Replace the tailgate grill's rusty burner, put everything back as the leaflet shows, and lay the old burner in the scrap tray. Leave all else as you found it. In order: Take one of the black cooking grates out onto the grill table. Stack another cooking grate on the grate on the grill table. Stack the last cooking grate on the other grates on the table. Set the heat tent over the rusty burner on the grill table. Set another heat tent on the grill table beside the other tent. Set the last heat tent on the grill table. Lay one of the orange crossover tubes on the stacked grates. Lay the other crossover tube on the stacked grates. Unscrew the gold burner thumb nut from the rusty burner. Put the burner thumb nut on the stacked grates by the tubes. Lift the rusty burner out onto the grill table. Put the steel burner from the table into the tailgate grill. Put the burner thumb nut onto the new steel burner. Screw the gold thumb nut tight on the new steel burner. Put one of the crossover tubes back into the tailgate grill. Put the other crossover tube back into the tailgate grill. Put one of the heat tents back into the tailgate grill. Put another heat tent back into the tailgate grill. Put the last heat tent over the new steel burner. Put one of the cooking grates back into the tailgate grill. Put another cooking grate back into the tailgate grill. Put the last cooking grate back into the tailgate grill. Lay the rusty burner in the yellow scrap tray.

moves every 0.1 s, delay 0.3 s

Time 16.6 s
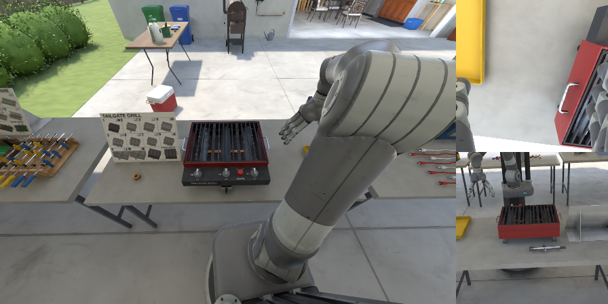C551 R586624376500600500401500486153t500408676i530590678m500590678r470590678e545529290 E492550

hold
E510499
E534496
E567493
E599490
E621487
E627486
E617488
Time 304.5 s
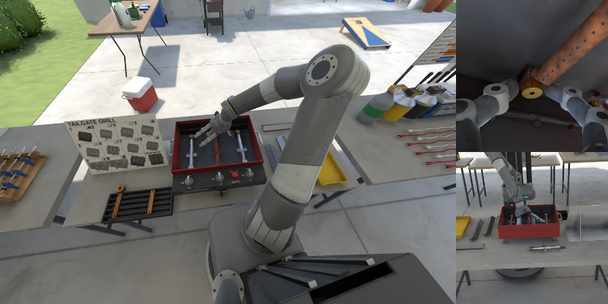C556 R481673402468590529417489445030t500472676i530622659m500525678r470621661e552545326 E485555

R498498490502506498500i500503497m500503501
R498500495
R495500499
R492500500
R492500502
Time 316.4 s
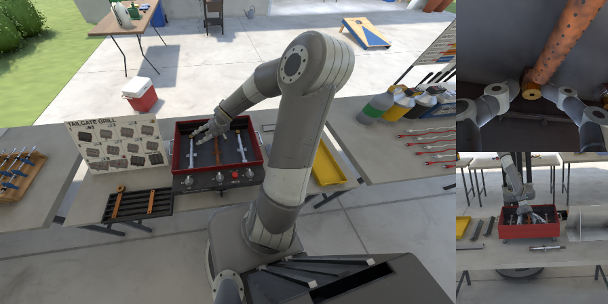C556 R480672399477590536409492459020t500471676i530623659m500514675r470625657e537537319 E485555

R493501506t500504499m500512504
R494501506t500506500m500513505
R494500505t500508499m500511504
R493500504t500509499
R493500504t500511498
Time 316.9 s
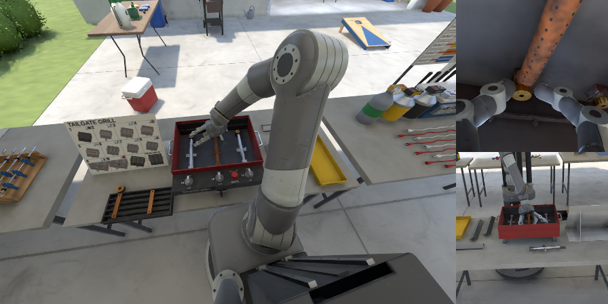C556 R478672399478591536408493461029t500466676i530623659m500518675r470625657e534538320 E485555

R492500503t500512498m500502500
R494500503t500513498m500501500
R500500503t500515497
R506500504t500515497
R509501509t500513497
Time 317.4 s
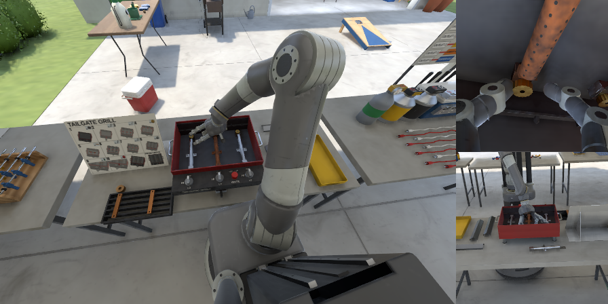C556 R477672401478591536408493460038t500465677i530623659m500526678r470625657e535539322 E485555

R510501513t500510497
R512501507t500502499
R513501499t500494501
R508501495t500491502
R504501494m500493498
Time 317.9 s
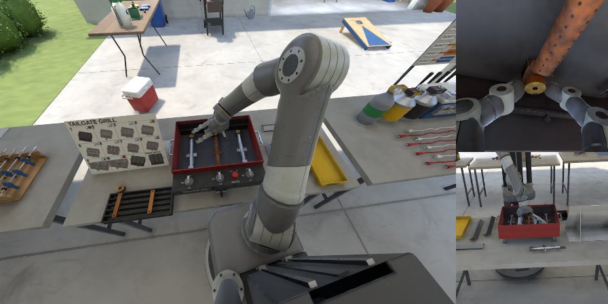C556 R482672406477590536409493460024t500480674i530623659m500527678r470625657e541540324 E485555

R504500495m500490498
R504500496m500489497
R503500496m500487496
R504500496m500485496
Rm500484496
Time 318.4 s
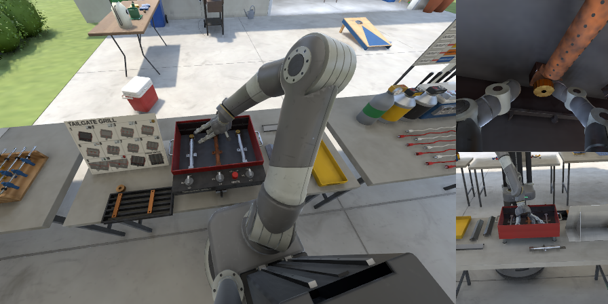C556 R484672404476590536409492460039t500472676i530623659m500535680r470625657e541539322 E485555

R505499499m500483495
Rm500482495
Rm500481495
R504500501m500480494
Rm500479494
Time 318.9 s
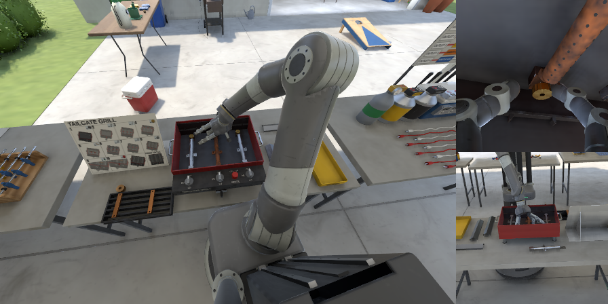C556 R484672402476590536409492459038t500472676i530623659m500533679r470625657e542539321 E485555

R503499501t500499500m500480494
R495499500m500480494
R488499499t500504500i500502498m500490497
R491499500t500505500m500499499
R497498501m500506501
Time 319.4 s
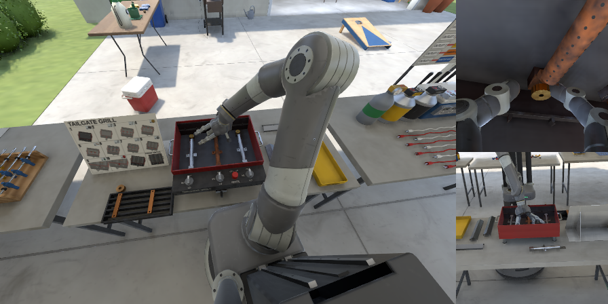C556 R484672402476590536409492459036t500472676i530623659m500530679r470625657e540539321 E485555

Rt500505500
Rt500505500m500504501
R499500500500496500500t500506498i500502498m500492498r500499501
R499499500500492500500t500518492i500499501m500471489r500495505
R499498500500491500500t500530485i500495504m500455478r500493506
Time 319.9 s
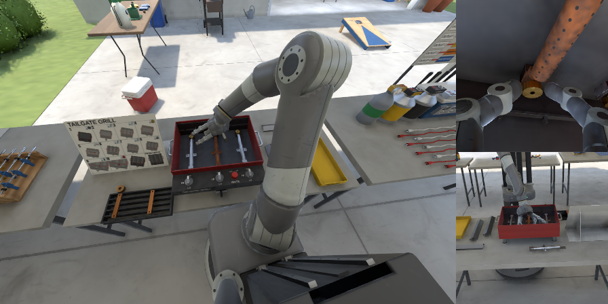C556 R480672402477590536409493460029t500476676i530622659m500528678r470625657e538539321 E485555

R499497500500491500500t500533482i500492506m500456475r500493506
Rt500534482i500491507m500456475r500492506
Ri500492506r500492506
Ri500492505r500492506
Ri500494504r500492505
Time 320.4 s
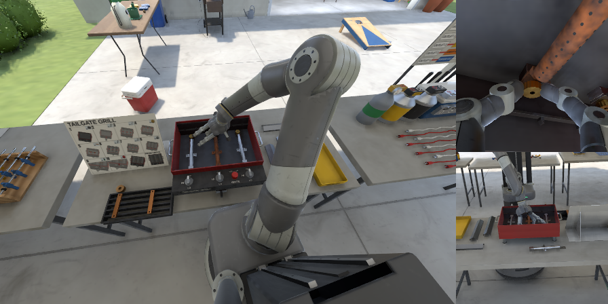C556 R481672402473591532415493448018t500479675i530616664m500520676r470618663e546542324 E485555

Rt500526488i500498502m500466483r500495503
R498498499t500509497i500503499m500487496r500501499
R498499499500502500500t500499500i500503498m500501500r500506496
R498500499500507500500t500498500m500502500
R498500498500511500500t500498500m500502500r500503498
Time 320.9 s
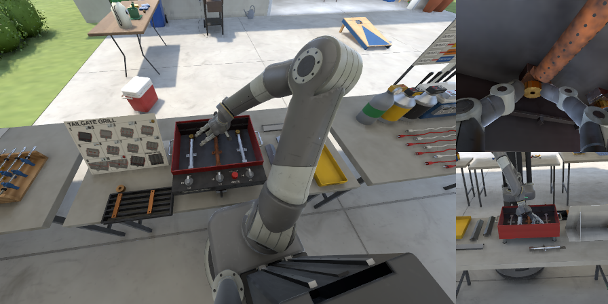C556 R481672402473591532415493448019t500479675i530609670m500520676r470607670e546542324 E485555

R497499490500509500500
R496499483500505500500t500500499
R492499489t500502499m500499500
R488501499
R490501504t500506498
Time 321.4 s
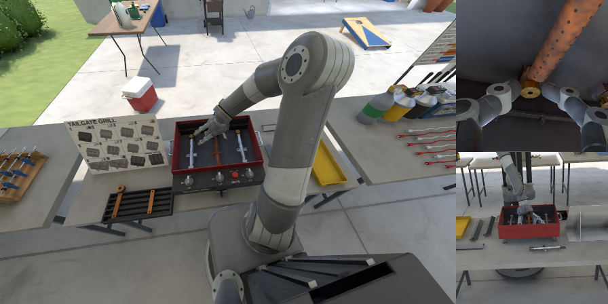C556 R480672399477591535409493459026t500473676i530611668m500522676r470612667e537537319 E485555

R492500506t500508498
R493500507t500510497
R492500506t500512497
R491500505t500514497
R491500504t500515496
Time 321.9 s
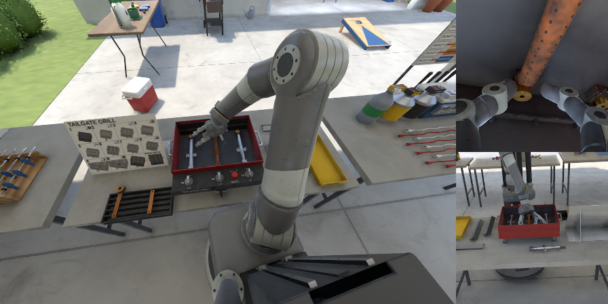C556 R478672399478591536408493461030t500468676i530611668m500522676r470612667e534537320 E485555

R490500503t500517496
R491500501t500518495
R498500502t500520495
R505500504t500521494
R508501509t500520494
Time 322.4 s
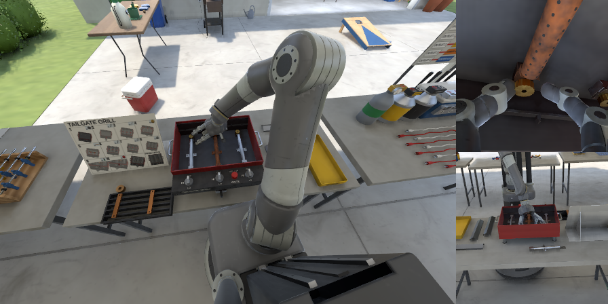C556 R477672402478591536408493461031t500468676i530611668m500522676r470612667e534538321 E485555

R508501512t500515494
R510500506t500509496
R513500499t500503498m500498499
R511499495t500495502m500495498
R507500494t500489504m500490497
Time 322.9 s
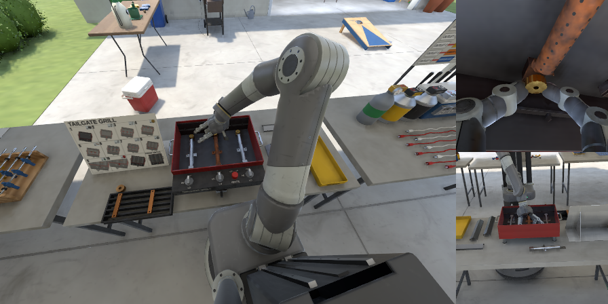C556 R481672406477591535409493459015t500487671i530611668m500524677r470612667e540540324 E485555

R505501494t500488504m500486495
R505501495t500491503m500483495
R506500495m500481494
R506500496t500497501m500479493
R506500497m500477493
